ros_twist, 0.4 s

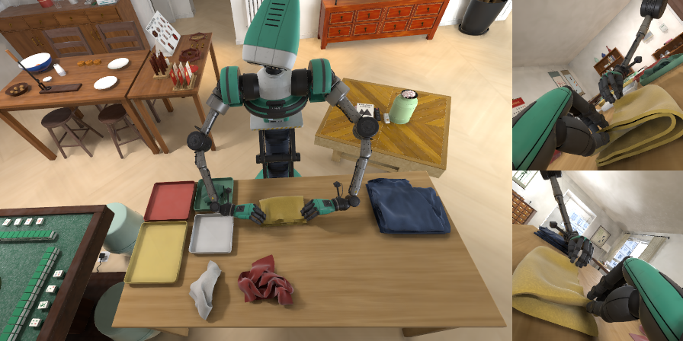R 519 -91 50, 13 70 -70, 12 69 71, 1, tips 15 36 126, 22 51 126, 3 53 127, -13 47 122, -28 49 109. L 508 106 51, 13 -73 -67, -12 66 -74, 1, tips 16 -34 125, 23 -50 126, 4 -51 126, -13 -47 121, -27 -49 109. Base. Camera 1064 -17 1108, -61 -8 -79, -1 100 -9

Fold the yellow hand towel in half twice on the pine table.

right_twist: {linear: {x: 0.000, y: -0.003, z: 0.002}, angular: {x: 0.02, y: -0.01, z: 0.00}}
right_gripper: {position: 0.000}
right_thumb: {thumb_x: 0.000, thumb_y: 0.000, thumb_z: 0.000}
right_index: {index_x: 0.000, index_y: 0.000, index_z: 0.000}
right_middle: {middle_x: 0.000, middle_y: 0.000, middle_z: 0.000}
right_ring: {ring_x: 0.000, ring_y: 0.000, ring_z: 0.000}
right_little: {little_x: 0.000, little_y: 0.000, little_z: 0.000}
left_twist: {linear: {x: 0.000, y: 0.002, z: 0.004}, angular: {x: 0.00, y: 0.00, z: 0.00}}
left_gripper: {position: 0.000}
left_thumb: {thumb_x: 0.000, thumb_y: 0.000, thumb_z: 0.000}
left_index: {index_x: 0.000, index_y: 0.000, index_z: 0.000}
left_middle: {middle_x: 0.000, middle_y: 0.000, middle_z: 0.000}
left_ring: {ring_x: 0.000, ring_y: 0.000, ring_z: 0.000}
left_little: {little_x: 0.000, little_y: 0.000, little_z: 0.000}
cmd_vel: {linear: {x: 0.000, y: 0.000}, angular: {z: 0.000}}
